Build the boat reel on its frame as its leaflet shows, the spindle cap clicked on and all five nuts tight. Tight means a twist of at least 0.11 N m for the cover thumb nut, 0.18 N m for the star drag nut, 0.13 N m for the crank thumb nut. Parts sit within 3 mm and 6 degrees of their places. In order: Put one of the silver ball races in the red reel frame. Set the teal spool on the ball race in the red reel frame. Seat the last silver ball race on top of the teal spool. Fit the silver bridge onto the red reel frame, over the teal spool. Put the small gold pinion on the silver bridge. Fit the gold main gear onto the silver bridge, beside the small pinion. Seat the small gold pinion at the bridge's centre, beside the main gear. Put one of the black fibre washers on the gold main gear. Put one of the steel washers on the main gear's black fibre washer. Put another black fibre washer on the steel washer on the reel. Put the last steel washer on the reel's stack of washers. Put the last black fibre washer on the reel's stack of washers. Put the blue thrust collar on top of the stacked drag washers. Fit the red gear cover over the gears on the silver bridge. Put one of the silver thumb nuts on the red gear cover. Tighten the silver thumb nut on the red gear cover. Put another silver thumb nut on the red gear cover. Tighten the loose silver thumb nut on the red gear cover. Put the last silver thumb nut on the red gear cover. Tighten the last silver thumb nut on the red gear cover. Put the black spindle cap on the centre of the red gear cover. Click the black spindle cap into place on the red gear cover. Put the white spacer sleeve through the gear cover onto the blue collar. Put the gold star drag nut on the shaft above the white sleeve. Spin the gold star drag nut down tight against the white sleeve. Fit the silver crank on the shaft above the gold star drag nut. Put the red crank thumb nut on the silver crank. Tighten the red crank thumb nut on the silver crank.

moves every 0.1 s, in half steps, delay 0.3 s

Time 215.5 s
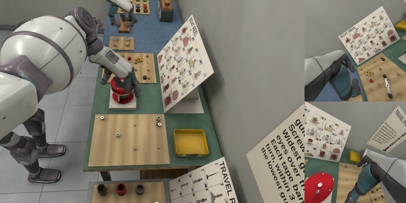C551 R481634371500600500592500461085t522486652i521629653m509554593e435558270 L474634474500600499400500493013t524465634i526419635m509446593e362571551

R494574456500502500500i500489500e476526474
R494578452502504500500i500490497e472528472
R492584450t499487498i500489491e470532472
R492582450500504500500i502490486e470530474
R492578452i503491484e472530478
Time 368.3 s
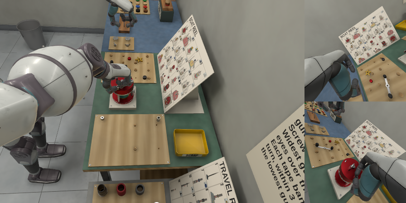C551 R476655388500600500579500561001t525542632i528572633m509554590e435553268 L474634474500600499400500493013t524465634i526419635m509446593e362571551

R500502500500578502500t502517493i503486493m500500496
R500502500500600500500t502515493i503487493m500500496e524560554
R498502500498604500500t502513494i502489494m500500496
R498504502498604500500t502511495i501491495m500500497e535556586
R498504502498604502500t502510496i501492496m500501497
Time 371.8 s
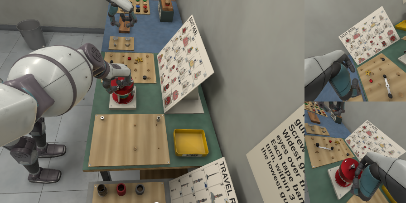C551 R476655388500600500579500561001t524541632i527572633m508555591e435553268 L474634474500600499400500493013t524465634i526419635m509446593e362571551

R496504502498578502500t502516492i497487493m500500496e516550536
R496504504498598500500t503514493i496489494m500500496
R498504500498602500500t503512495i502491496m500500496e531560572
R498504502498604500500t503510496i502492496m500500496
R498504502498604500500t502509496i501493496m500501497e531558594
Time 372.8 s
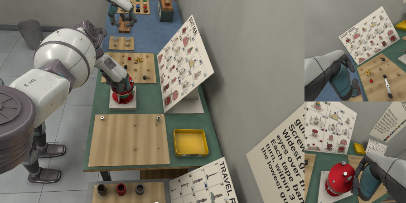C551 R475655387500600502579501439001t524542633i527572634m509556579e442574289 L474634474500600500400500493013t524465634i526419635m509446593e362571551

R500504500498500500500
Rt500499500i499502500
Rt500497500i499503500
Ri499503500
Ri500502500
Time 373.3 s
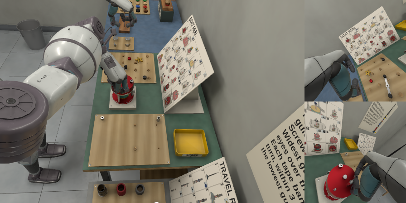C551 R475655388500600500567501426003t524541633i527574634m509555580e443579296 L474634474500600500400500493013t524465634i526419635m509446593e362571551

R500500500t501500500
hold
Ri500501500m500499506
Rt499500500m500499508
Ri499501501m500499509
Ri499501501m500501507
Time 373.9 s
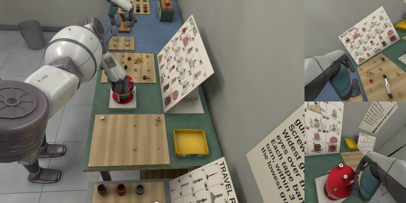C551 R475655388500600500567500425007t525538633i527577634m509555580e443579297 L474634474500600500400500493013t524465634i526419635m509446593e362571551

R500500500500494500500
R502500500500458500500e498470468
R504500500500420498500
R504500498500402498500m500500501e483438416
R502500496502398500500
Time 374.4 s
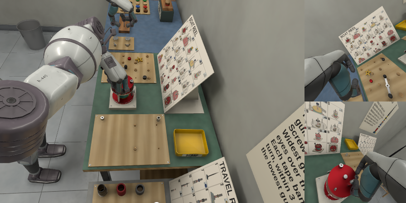C551 R475655388500600500568500427007t524538633i526578635m509554591e443579296 L474634474500600499400500493013t524465634i526419635m509446593e362571551

R504500498502396502500e469440410
R504500500502396502500
R502500502502396500500e471438432
R502498502504404500500t500502500i500498500m499500501
R502498500504440502500t500505500i500496500
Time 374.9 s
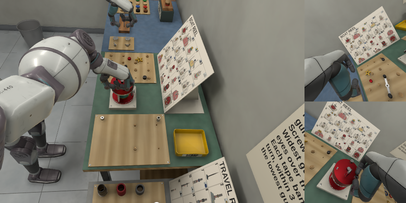C551 R476655388500600498599500511008t524538633i526578635m509554592e439564278 L474634474500600499400500493013t524465634i526419635m509446593e362571551

R504498498504478502500i500495500
Rt500499500i500500499
Rt501504498i501497498m500500498
Rt502511495i502491495m501500496
Rt503519491i503484492
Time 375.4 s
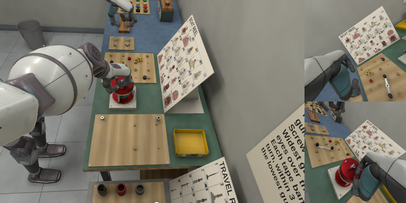C551 R476655388500600499579500561004t524540633i527574635m508554593e435553268 L474634474500600499400500493013t524465634i526419635m509446593e362571551

Rt503519490i503486492m500500496
R500500502500506500500t503520491i503485492m500500496
R498502502500540502500t502519491m500500496e504528512
R496502502500578502500t502517492i500486493m500500496e512552532
R496504502500600500500t502515493i498488494m500500496e522562554
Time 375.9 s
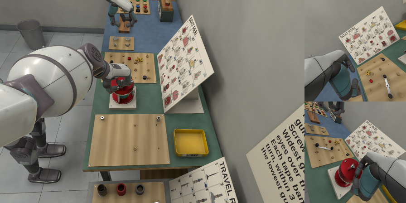C551 R477655388500600500579500561001t525542632i529572633m509554588e435553268 L474634474500600500400500493013t524465634i526419635m509446593e362571551

R496504502498604500500t503513494i498489495m500500496
R498504502498604500500t503512494i501491495m500500496e533560586
R498504502498604500500t503511495i502492496m500501497
R496504504498604500500t502509496i501493497e527562596
R498504504496596500500t502507497i501495498
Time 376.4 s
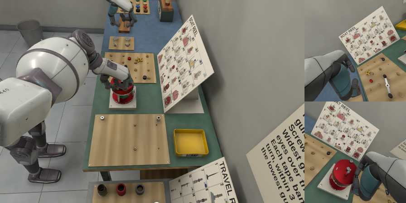C551 R476655387499600501600501490001t523542633i527572634m509554582e438565276 L474634474500600500400500493013t524465634i526419635m509446593e362571551

R498504504496560500500t500502499i500498499
R500504504496524502500t500499500i500501500m500499501
hold
Rt500499500i500501500
R500502500t501499500i500501500
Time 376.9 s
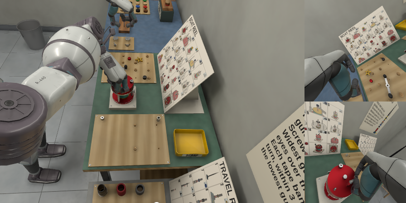C551 R475655388501600501567501426002t523542633i527573634m509555579e442579295 L474634475500600499400500493013t524465634i526419635m509446593e362571551

Rt501497500i500503500
hold
Rt500497500
Rt500499500i499502500m500500505
R500500500500492500500m500500507
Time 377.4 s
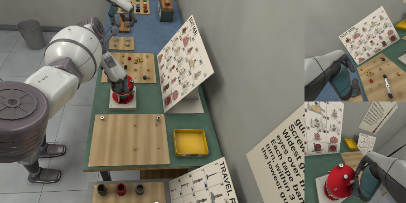C551 R475655388500600500567500426005t524539633i527575634m509554580e443580297 L474634474500600499400500493013t524465634i526419635m509446593e362571551

R502500500500458500500t500501500i499502501m500499509e500468468
R504500500500422500500m500500507
R504498496500402500500m500500505e483436416
R502500496502398500500m500501503e473436410
R502500498504396500500
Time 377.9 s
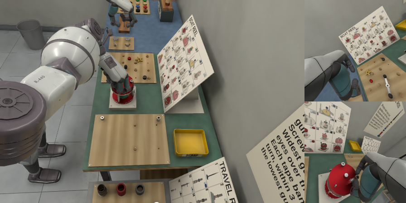C551 R475655388500600499580500440008t524538633i526578635m509553588e443577294 L474634475500600499400500493013t524465634i526419635m509446593e362571551

R502500500504396500500e465444416
R502500500502396500500
R504498500502404502500e482436452
R504498500504440502500
hold
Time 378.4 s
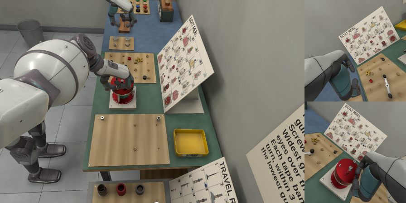C551 R476655388500600498596500529008t524538633i526578635m509554592e437562274 L474634474500600499400500493013t524465634i526419635m509446593e362571551

R498500500504496502500
Ri500498500m500500501
R500500500i500495500
hold
Rt500502500i500499500
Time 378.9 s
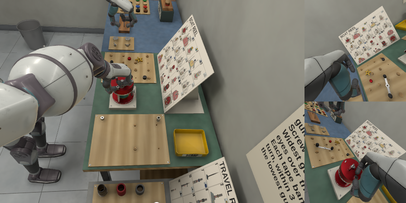C551 R476655388500600500579500562008t524538633i526579635m509554592e435553268 L474634474500600499400500493013t524465634i526419635m509446593e362571551

Rt501508497i501495497m500500497
Rt502516494i502488493m500499496
Rt503520490i504483490
Rt503518491i503486492m500500496
R500500502500506500500t503519491i502484491m500500496
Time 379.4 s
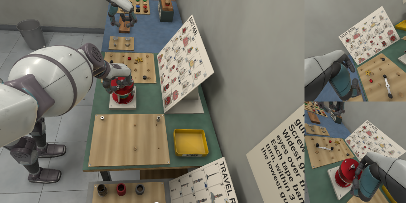C551 R476655388500600500579500561003t524540632i527573634m509554592e435553268 L474634474500600499400500493013t524465634i526419635m509446593e362571551

R496502504500540500500i498486492m500500496e504530514
R498502500498580500500t504517493i501486493m500500496
R498502500500598500500t503515493i502488494m500500496e522562554
R498504502500602500500t503513494i499489494m500500496
R498504504498604500500t503511495i498491495m500500496e535558586
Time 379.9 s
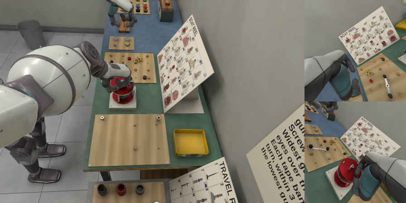C551 R476655388500600501590500545000t523542633i529572634m509554585e435556268 L474634474500600500400500493013t524465634i526419635m509446593e362571551

R498504504498604500500t504510496i500492496m500501497
R498504504496602500500t502509496i501493497e527560596
R498504504496596502500t502507497i501495497
R498504504496562502500t500502499i500498499
Rt499500500i500501500m500499501
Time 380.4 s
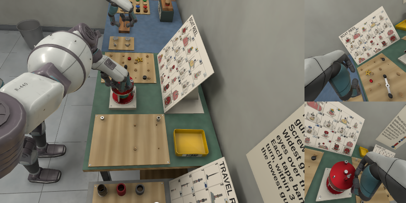C551 R475655387500600502589501454001t524542633i527572634m509554580e440572285 L474634474500600500400500493013t524465634i526419635m509446593e362571551

Rt500499500
R502502500498500500500t500499500
Rt501498500i500501500
Rt501497500i500503500
Rt501497500
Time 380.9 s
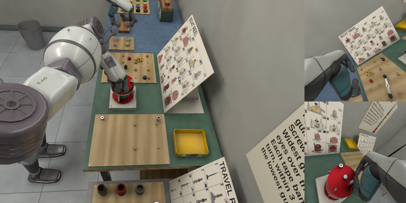C551 R475655388500600501567500426002t523541633i527574634m509554580e442581296 L474634474500600500400500493013t524465634i526419635m509446593e362571551

Rt500497500
Rt500499500i500502500m500500504
R498500500i499502500m500500508
Rt500501501i499501501
Ri499501501m500501508
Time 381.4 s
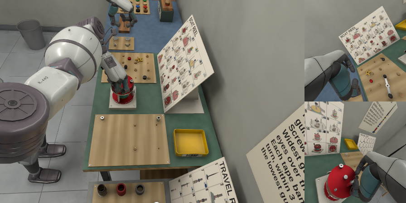C551 R475655388500600500567500426007t524537633i527576635m509554580e443581297 L474634474500600499400500493013t524465634i526419635m509446593e362571551

hold
hold
R504500500500458500500e500466468
R506500500500416500500
R504500496500398500500e483434414
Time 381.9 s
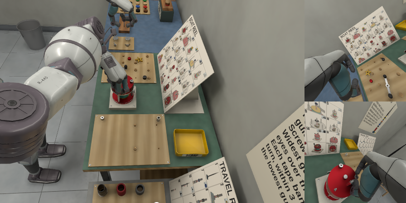C551 R475655388500600500567500426008t524538633i526578635m509554591e443581297 L474634474500600499400500493013t524465634i526419635m509446593e362571551

R500502496502398500500m500500501
R502500498502396500500e469440410
R504500500502396500500
R504500502502396502500e471438432
R502500502504404502500t500502499i500499500
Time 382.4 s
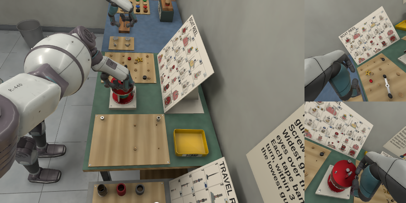C551 R476655388500600499600500492008t524538634i526579635m509554592e440568282 L474634474500600499400500493013t524465634i526419635m509446593e362571551

R502498500504440502500t500501500i500496501e488456472
R502500498504478500500
Ri500498500
Rt501505498i501497498m500500499
R502500500502500502500t502512494i502491494m500500496
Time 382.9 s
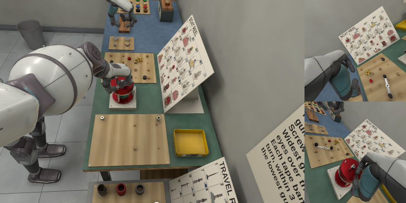C551 R476655388501600499579500561007t524538634i526576636m509554593e435554268 L474634474500600499400500493013t524465634i526419635m509446593e362571551

Rt502519491i503485491
Rt502520490i503486491m500500496
R500498502500506500500t502520491i503485492m500500496
R500500500500542500500m500500496e504526512
R498500500500580502500t502518491i502485492m500500496
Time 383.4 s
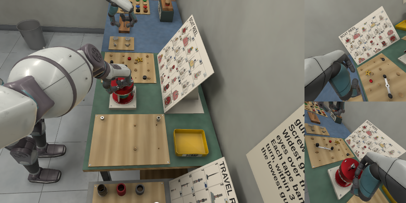C551 R476656388500600500579500561001t524541632i527572633m509555589e434554267 L474634474500600500400500493013t524465634i526419635m509446593e362571551

R498500500500598500500t502516492i502487493m500500496e522562554
R498502502498602500500t502514493i502488494m500500496
R498502504498604500500t502513494i502489495m500500496e535558588
R498502504498604500500t503512495i502491496
R498502504496602500500t503511495m500501498e527560596
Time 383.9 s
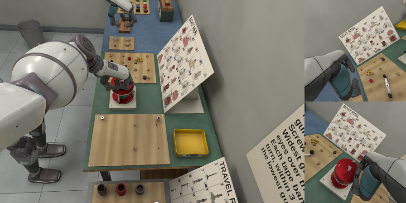C551 R476655387500600501600500510001t523542633i527572634m509555583e436563272 L474634474500600500400500493013t524465634i526419635m509446593e362571551

R498504504496596502500t502508497i501494497
R500502504496562500500t501503499i500498499m500500501
R500502502496524500500t501500500i499500500
Rt501499500i500501500
Rt501499500
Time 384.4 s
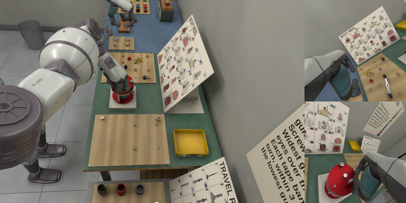C551 R475655388500600501570501429001t522542633i527572634m509556579e442579293 L474634474500600500400500493013t524465634i526419635m509446593e362571551

Rt501499500i500501500
Rt501497500i500503500
hold
hold
Ri499502500m500499505
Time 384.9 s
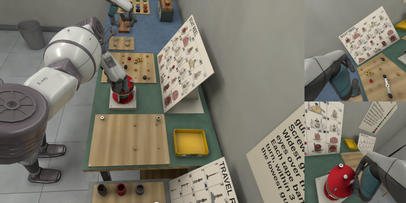C551 R475655388500600500567500426004t522540633i527574635m509555580e442581296 L474634474500600500400500493013t524465634i526419635m509446593e362571551

Rt501500500m500500507
Rm500500508
Rm500500507
Rm500500505
hold
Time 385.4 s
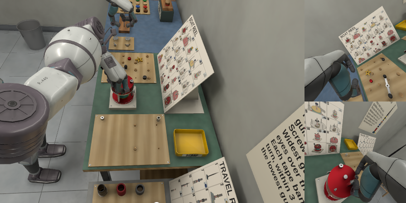C551 R475655388500600500567500426008t523538633i526578635m509554586e442581297 L474634474500600499400500493013t524465634i526419635m509446593e362571551

R500500500500494500500m500500502e502490496
R502500500500458500500e500466466
R504500500502418500500i500500501
R504500496500398500500e481436410
R502500496502394500500
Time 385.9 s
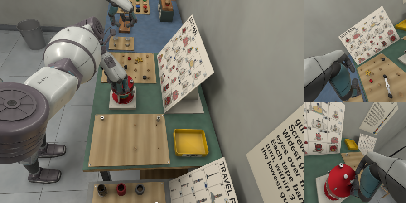C551 R475655388500600500571500429008t524538633i526578635m509554592e443580296 L474634474500600499400500493013t524465634i526419635m509446593e362571551

R504500498502392502500e467438408
R502502500502400502500t500502500i500498500
R502500500504436500500t500505500i500495500e478464450
hold
Ri500495500
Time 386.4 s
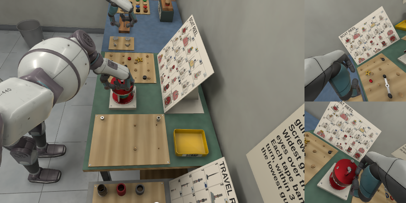C551 R476655388500600498599501514008t524537633i526578635m509554593e438565277 L474634474500600499400500493013t524465634i526419635m509446593e362571551

R500500500502500500500t500498500i500495500
hold
R500502500500502500500t501500500i500499500
R500502500500522502500t501507498i501495497m500500498
R498502500500544502500t502512496i502491495m500499496
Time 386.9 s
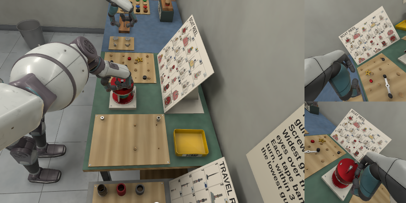C551 R476655388500600500595500532002t524540633i527571636m509554593e436560271 L474634474500600499400500493013t524465634i526419635m509446593e362571551

R498502500500554500500t502515493i503488493e516530538
R498500500500556498500t503515493i503487492m500500496
R496502500498556500500t503515493m500500496
R498502502498556500500i501486492m500500496e520530552
R498502502498556500500t504515494m500500496
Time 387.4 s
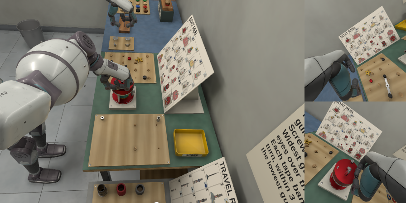C551 R476655388500600501600500502001t523541633i529571635m509553589e437565275 L474634474500600500400500493013t524465634i526419635m509446593e362571551

R498502502498554500500t504511496i500489494
R498502502498534502500t502504499i499497499m500500501
Rt501499500i500501500m500500503
Ri500501500
R498502498500502500500t501498500i500501500m500500501
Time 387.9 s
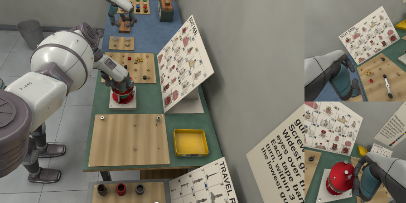C551 R475655388500600501589500455000t522542633i530570635m509554584e441574287 L474634474500600500400500493013t524465634i526419635m509446593e362571551

Ri499502500m500500501
Rt501496500i498506500m500500503
Rt501497500i498506500m500500504
R500500500t501499500
Ri498503500m500501502
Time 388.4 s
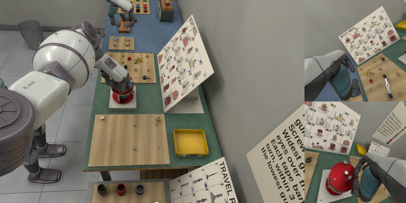C551 R475655388500600501588500452004t522539633i530573635m509554587e441575288 L474634474500600499400500493013t524465634i526419635m509446593e362571551

R502500500500494500500i499501500m500501502e502490498
R502500500500470500500i499500500e496474478
R504500500500442500500
R504500500500428500500e481458440
R500502498500424500500t501500500
